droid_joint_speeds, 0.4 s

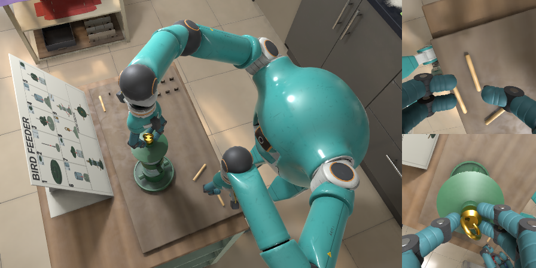R joints 146 38 -74 55 112 -115 -154, 533 -32 264, 0 1 -100, -87 -49 0, 18, tips 0 -18 146, 12 17 147, -12 17 147. L joints 125 69 -66 129 -65 94 72, 360 126 85, 0 0 -100, 95 -30 0, 24, tips 0 21 130, 12 -20 130, -12 -20 131. Torso joints 380. Base. Camera 597 357 1019, -23 -41 -88, -93 37 7

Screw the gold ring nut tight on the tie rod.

[0.04, 0.03, -0.12, 0.03, 0.10, 0.06, 0.99, 1.00, 0.000, 0.039, -0.020, 0.000, -0.028, -0.013, 0.000, -0.033, -0.015, -0.01, 0.00, 0.00, 0.00, 0.00, -0.01, 0.00, 0.81, 0.000, 0.000, 0.000, 0.000, 0.000, 0.000, 0.000, 0.000, 0.000, 0.002, 0.000, 0.000, 0.000]
